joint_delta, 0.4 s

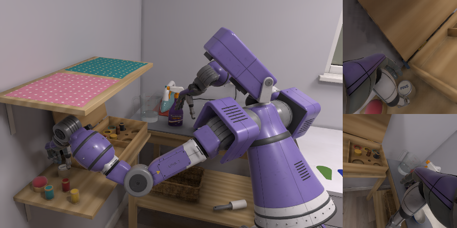R joints 138 10 -80 117 -106 104 -77, 413 76 183, 0 0 -100, 100 0 0, 96, tips 15 -12 123, 21 106 124, 4 106 125, -13 107 122. L joints 56 52 31 77 45 -90 -12, 478 610 56, 3 -8 -100, -95 -31 0, 53, tips 15 -13 124, 24 -81 125, 6 -81 125, -10 -40 66. Torso joints 355. Base. Camera -486 836 676, 73 -56 -40, -58 -81 6

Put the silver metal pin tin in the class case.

L486486502506491514505501t500500500i500500500m500500500r500500500 B500500500
